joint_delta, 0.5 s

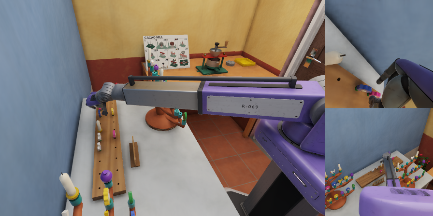R joints 31 79 277 -27 -34 -10, 775 -507 891, -12 -53 -84, 96 -26 3, 14, tips 15 24 122, 15 70 123, 6 36 87, -9 32 79, -18 32 70. Torso joints 710. Base. Camera 595 299 1468, -17 -78 -60, -98 19 4

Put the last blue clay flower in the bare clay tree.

R502498500502503499501t500500500i500500500m500500500r500500500l500500501
